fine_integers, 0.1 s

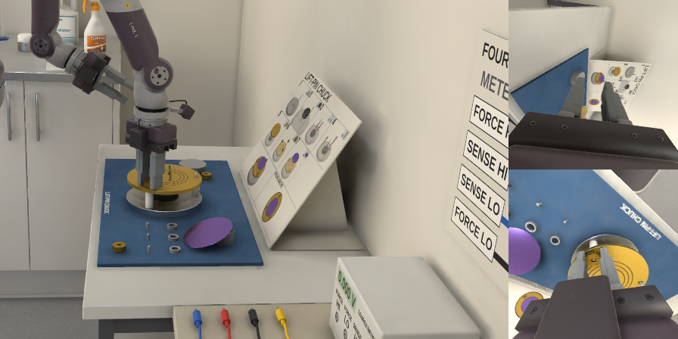R 445 -63 83, 0 0 -100, -71 71 0, 24. L 399 318 161, 86 -23 -45, 44 -11 89, 30. Base. Camera 384 -1461 642, 18 92 -35, 98 -16 8
44518,-6306,8328,-12030,29017,-23,2351,39882,31764,16131,16887,13153,7990,2987,0,0,0

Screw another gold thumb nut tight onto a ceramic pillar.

44411,-6301,8348,-11888,29096,-6,3554,39850,31780,16139,16884,13151,7989,2987,-12,-8,-3
